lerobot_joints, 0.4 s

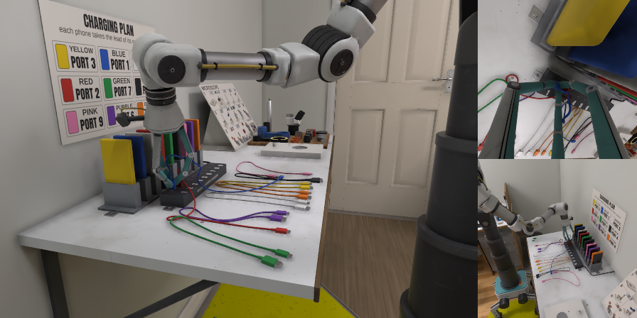R joints 32 1 -51 70 10 -97 133, 582 -56 52, 11 -27 -96, 3 -96 27, 0, tips 0 -9 196, 3 5 200, -3 4 199. Torso joints 519. Base. Camera 214 562 286, 30 -92 -25, -95 -30 -2
{"j1.pos": 32.4, "j2.pos": 1.3, "j3.pos": -50.7, "j4.pos": 70.2, "j5.pos": 9.6, "j6.pos": -97.3, "j7.pos": 132.6, "grip.pos": 0, "thumb_x.pos": 0.0, "thumb_y.pos": -9.1, "thumb_z.pos": 195.9, "index_x.pos": 3.1, "index_y.pos": 4.6, "index_z.pos": 199.8, "middle_x.pos": -2.8, "middle_y.pos": 4.5, "middle_z.pos": 199.3, "t1.pos": 519.3, "forward.pos": 0.0, "left.pos": 0.0, "turn_left.pos": 0.0}

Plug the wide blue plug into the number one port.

{"j1.pos": 32.2, "j2.pos": 1.2, "j3.pos": -51.0, "j4.pos": 68.8, "j5.pos": 9.8, "j6.pos": -96.1, "j7.pos": 132.6, "grip.pos": 41, "thumb_x.pos": 0.0, "thumb_y.pos": 24.8, "thumb_z.pos": 180.1, "index_x.pos": -44.3, "index_y.pos": -25.3, "index_z.pos": 164.6, "middle_x.pos": 43.9, "middle_y.pos": -25.5, "middle_z.pos": 165.3, "t1.pos": 519.0, "forward.pos": -0.1, "left.pos": 0.0, "turn_left.pos": 0.0}
